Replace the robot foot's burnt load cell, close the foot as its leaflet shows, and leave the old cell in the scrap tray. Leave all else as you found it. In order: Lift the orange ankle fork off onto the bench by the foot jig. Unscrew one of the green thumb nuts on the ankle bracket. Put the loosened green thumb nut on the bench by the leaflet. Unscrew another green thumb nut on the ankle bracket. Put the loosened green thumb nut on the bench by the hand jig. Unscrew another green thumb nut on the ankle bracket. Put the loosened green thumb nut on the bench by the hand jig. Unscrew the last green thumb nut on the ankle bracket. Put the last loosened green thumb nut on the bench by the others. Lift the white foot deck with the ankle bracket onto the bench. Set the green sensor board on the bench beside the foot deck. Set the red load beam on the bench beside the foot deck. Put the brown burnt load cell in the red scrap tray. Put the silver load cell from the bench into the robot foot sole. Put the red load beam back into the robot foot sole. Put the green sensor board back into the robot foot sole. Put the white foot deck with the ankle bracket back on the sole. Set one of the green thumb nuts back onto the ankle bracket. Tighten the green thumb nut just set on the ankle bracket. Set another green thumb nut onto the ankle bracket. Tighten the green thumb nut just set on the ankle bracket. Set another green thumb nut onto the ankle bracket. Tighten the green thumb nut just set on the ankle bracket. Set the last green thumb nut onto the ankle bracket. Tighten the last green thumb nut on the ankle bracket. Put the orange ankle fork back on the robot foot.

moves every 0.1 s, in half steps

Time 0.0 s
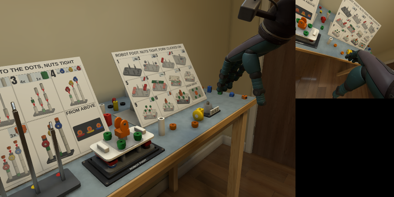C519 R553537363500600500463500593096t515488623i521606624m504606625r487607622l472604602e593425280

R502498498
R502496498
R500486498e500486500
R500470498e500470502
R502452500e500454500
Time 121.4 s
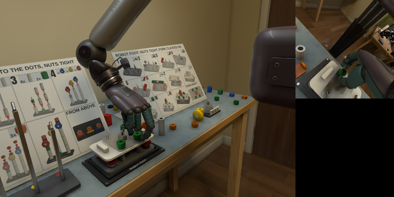C519 R491564371501600500585499447028t515525625i524568626m506569625r490540566l478539560e525449389

hold
hold
Rt500505500i500495500m500497500
Rt500507500i500494500m500495500
Ri500494499
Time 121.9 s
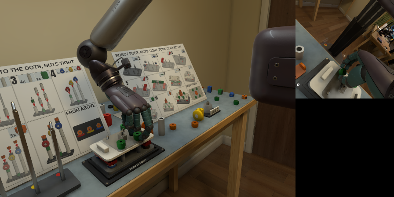C519 R491564371500600500584500446020t515530625i524563626m506566625r490540566l478539560e526449390

Rm500495500
Rt500505498i500498499m500499499
Rt501514495i499493498m500496498r500500498l501501498
Rt502523492i498489497m500492496r500500497
R504498498500484500500t503527490i498487496m500490496l501500497
R504498496500462500500t503529488i497485495m500488495r500500497l501500497
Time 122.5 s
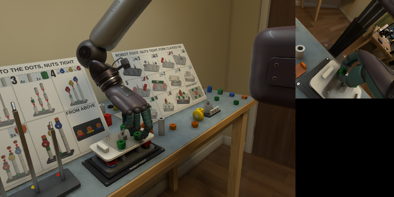C519 R491564371500600500586500449014t516533624i524561625m506562624r490540563l479539557e525449389

R504498494500424502500t503527489i498486495m500489495r500500497
R504498494500392502500t502525490m499490496l500500498
R504498494500368500500t501523491i498488496m499491496r500500497l500500498
R504498496500358500500t501521492i498490497m499493497l500500498
R506498496500354498500t500519494i498491498m500494498r500501497l500501498
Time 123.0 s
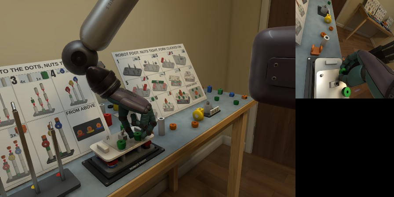C519 R491564371499600500597501524014t516532624i524561625m506562624r490540559l479539554e518446382

R506498498502352498500t500517494i499492497m500495498l500501498
R508498500502352500500t500516495r500501498
R508498502500352500500t500514496i499494498m500497499r500501498l500501499
R506498502500352500500l500501499
R506498502500352498500t500515495r499501499
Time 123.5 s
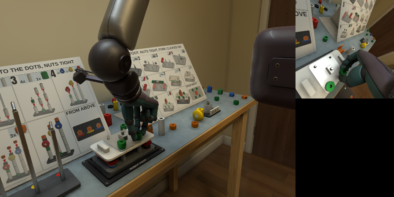C519 R491564371499600500530501595015t516531625i524560625m506561624r490542556l478541551e516436374

R506498502502352500500r499502499l500501499
R506498502502352500500t500515496i499496499m500498500e540468514
R506498502500354500500
R506500502500356500500
R504500502500358500500t500515496m500499499e591490569
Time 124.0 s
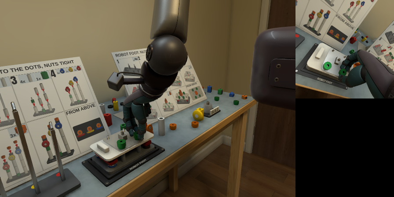C519 R491564371500600499435501576016t515530625i524560625m506561625r490543556l478542551e524430376

R504500502500358502500t500513496i499497499m500500499
R502498502500358502500t499511497i500498499m501501500
R502500502500358502500t500510497
R504500502502362502500t500515496i500497499m500499500
R506502508502368502500t501519494i499496498m500496498e721630618
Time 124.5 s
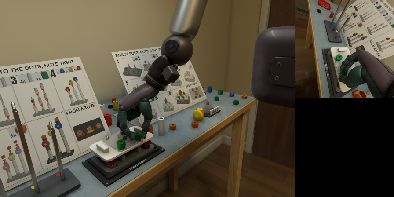C519 R491564370501600498401501489013t516531625i523558624m506561624r490543556l478542551e549432393

R504500514504372502500t500519494i499495499m500497499e711670604
R500498516504370504500t499517494m500496498e659686576
R496496514502366506500t497519493i499495499m500492497e585670547
R494496510498360504500t494518494
R494496508498356504500t493516494
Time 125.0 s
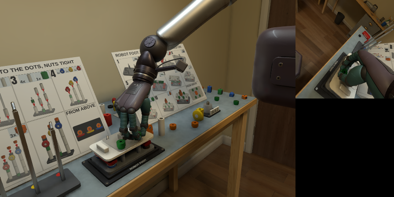C519 R492565371501600501449501414010t521535624i523557625m506562624r490543556l478542551e576463408

R494496504498354502500t492514495m500493498
R494498502498356502500t491511496i499496498m500495498
R494498500498366500500t490509497i499497499m500496499e380528485
R496498500498386500500t491507498i499498499m500497499
R496498498498422500500m500495498
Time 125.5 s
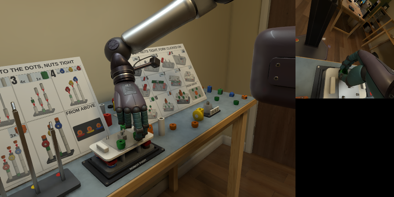C519 R492564372500600500537500407012t518535624i523558625m506564625r490543556l478542551e557472407

Rt493506498
R496498496500482500500i500498499
Rt494506498m500495498
hold
hold
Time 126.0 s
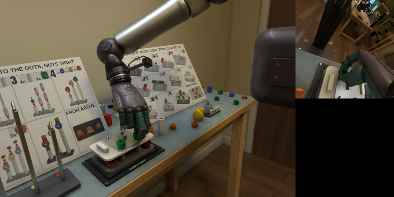C519 R492564372500600500548500412012t518534624i524558624m507564625r490543556l478542551e552472406

R498496494500504500500t497503499i500499500m500497499
R498494494500512502500t500501500i499500500m500499500
R498490494500534502500t500498500i500502500m500502500
R498486496500560502500t500496500i500504500m500504500e560494513
R498488496500596500500t498492500i500507500m500507500r500499502l500499501e588490515
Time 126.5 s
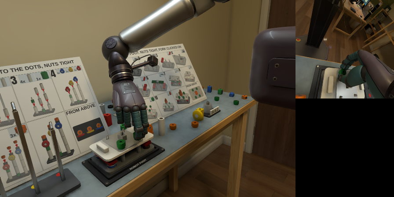C519 R491563371500600500529500404019t519530625i524562625m507567625r490543556l478542551e556471407

R500492500500626500500t497493499i500508500m500504500r501496503l501497503e616486515
R502496500498644500500m500501500r500499505l500499504e626470509
R502496500498652502500t498498500i500503501r500499504l501498504
R502498500498650502500t499500500r500502505l501499506
R502498498498644502500r500499505
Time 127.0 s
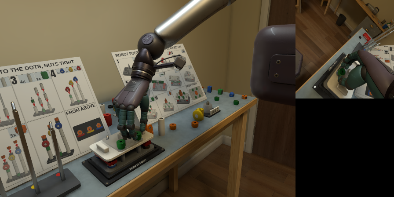C519 R491563371501600501436501423030t516524624i524569626m507569625r490541562l479539557e576463408

R502498496498638502500r500499504
R502496494498634502500r500499503e363320424
R502494498498634504500
R500492506502638502500
R502492514506640502500
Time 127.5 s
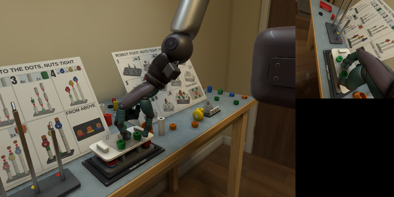C519 R490563369500600496400500506028t516525624i524568626m507567625r490540566l479539559e553433395

R504492518508642500500e337456394
R508498516506644498500m499502501e361484404
R510498508504644496500e381498413
R510498504504642496500e399506421
R508498498502644496500e417514435
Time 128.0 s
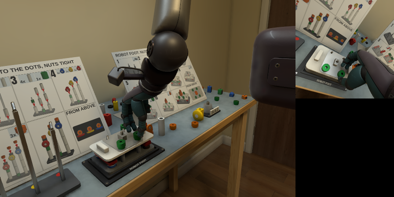C519 R490562372498600499451500587029t516525624i524568626m506569625r490540566l479539559e526428377

R508500496502646496500m500499500e433522453
R508500494500650496500e450532475
R506500492498652496500
R504500492496654498500
R502500492496656498500
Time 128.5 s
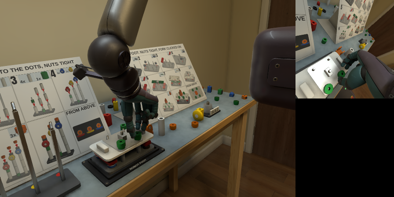C519 R491562372499600501550500586029t515525624i524568626m506568625r490540566l479539559e516434373

R502500492496656498500
R502500492498656498500
R500500494498656500500
R500502496498656500500
R500504498498646500500
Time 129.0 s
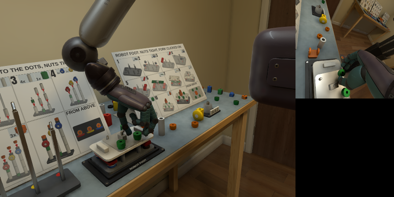C519 R491563371500600501600500496029t515525624i524568626m506568625r490540566l479539559e518444381

R500508500496632500500
R500508500498598500500e547532553
R500506500498560502500
hold
hold
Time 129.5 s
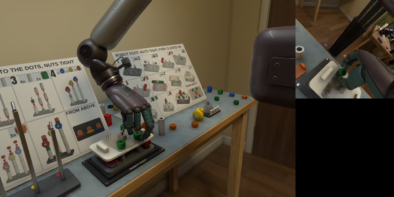C519 R491564371500600500584500446029t515525624i524568626m506568625r490540566l479539559e526449390

hold
hold
Rt500504500i500494500m500495500
hold
Ri500494500m500495500
Rt500503501i500497500m500496500
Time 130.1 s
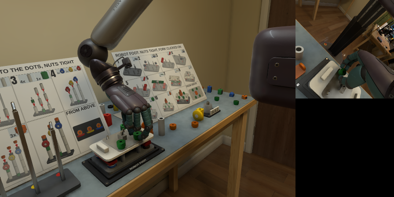C519 R491564371499600500584500445020t516528624i524563626m506564625r490540566l479539559e526449390

Rt499503501
Rt499504500m500499500
Rt500505498i499496498m500497498r500500499
Rt501512496i499492498m500493497r500500497l500501498
R502498500500496500500t501514495i498491497m500491496l501500497
R500498498500476500500r500500497
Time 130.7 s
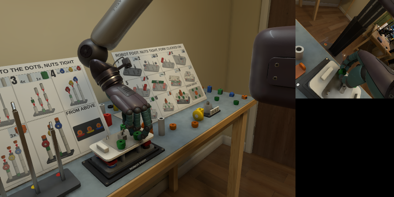C519 R491564371500600500584500446015t515531624i524560625m506562625r490540564l479539557e526449390

R500498496500450500500t501512496i499493498m499493497r500500497l501500497
R500498496500414500500r500500497
R502498496500386500500t501515496m499492497r500500497l500500498
R504498496502366500500t500517494i498491496m500491496r500500497l500500498
R504498498502356500500t500520493i498490496m500491496l500500498
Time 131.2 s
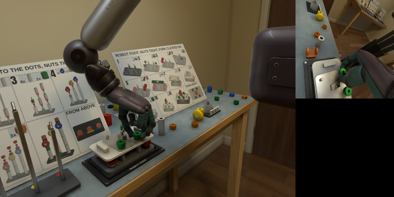C519 R491564371499600500600501510014t517531624i524560625m506560625r490540559l479539554e520447384

R504498498502352500500t500518494r500501497l500501498
R504498500502352500500i498491497m500492497
R504498500502352500500l500501499
R504498500502352500500
R504498500500352500500t499517494i499492497m500493497r499501499l500501499
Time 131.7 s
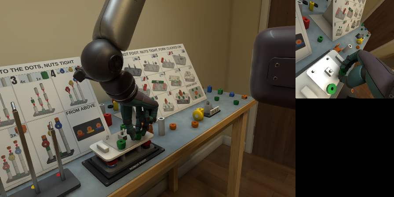C519 R491564371499600500543500590014t516531624i524559625m506560625r490541557l479540552e516438375

R504498502500352498500
R504498502502352498500t499516495i499493498l500501499
R504498502502354500500t500517494r500502499e544470520
R506498500500356500500t501519493
R504498500500358500500t501518494
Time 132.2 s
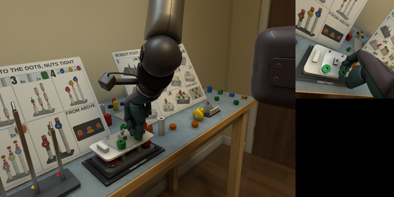C519 R491564372500600500446500584014t515530624i524558625m506560624r490543556l478542551e522430375

R504498500500358502500
R502498500500358502500t501520494e619500583
R504498500500358502500
R504498500500360502500t501519494
R504500500500364502500t501518495m500494498
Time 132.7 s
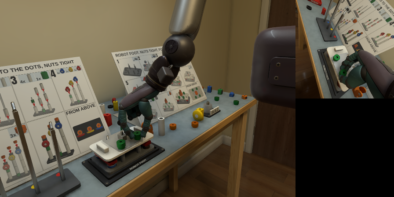C519 R491564371500600498400500502014t514530624i524557625m506560624r490543556l478542551e544431390

R504500506502370502500t501517495i499496499m500495498e723646616
R504498512504372502500t502516495i499498499e695678594
R500496514504370504500e637684566
R498496510500364504500e564664541
R496498508498360504500t500518494i499494498m500493497e490630522
